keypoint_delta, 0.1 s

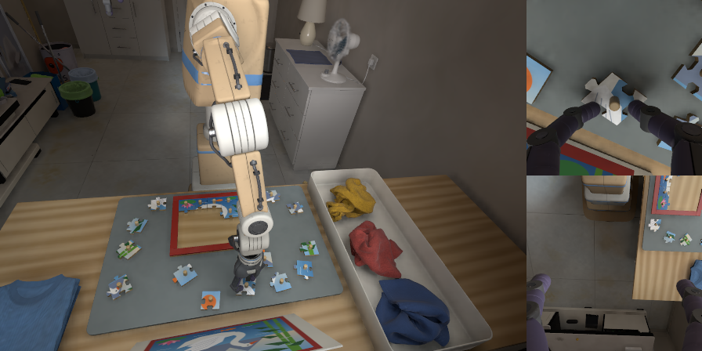R -390 189 858, 0 100 0, 19 0 -98, 126, tips 0 -74 146, 0 74 147. L 28 759 360, 0 100 0, 73 0 68, 28, tips 0 22 146, 0 -22 147. Base. Camera 805, 7 68 73, 100 -10 0

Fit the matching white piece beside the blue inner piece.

R500500500500500500500500500 L500507500504500502497500496t500500500i500500500 B500500500
